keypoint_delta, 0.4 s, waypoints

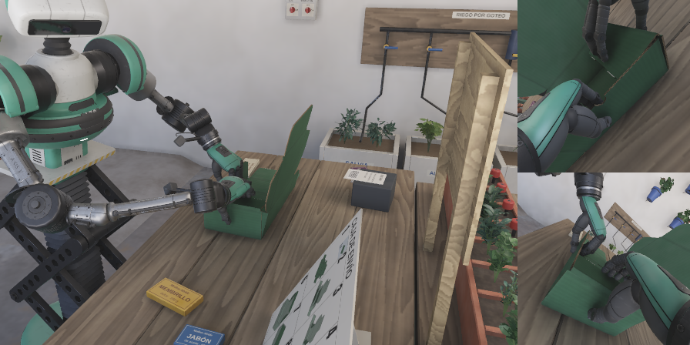R -66 556 1031, 17 88 45, 32 -48 82, 71, tips 15 4 125, 21 90 126, 4 90 125, -12 90 121, -27 91 109. L -93 579 1168, 2 100 2, -84 0 55, 0, tips 14 -40 123, 20 -53 125, 4 -50 125, -13 -47 122, -27 -50 110. Base. Camera 1406, 0 41 91, 100 0 0

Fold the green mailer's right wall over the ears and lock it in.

R498502503508492512504505484t501506500i500498500m500498500r500495500l500497501 L507504501496501502502501495t498472486i500519491m501510495r501502499l500500500 B500500500
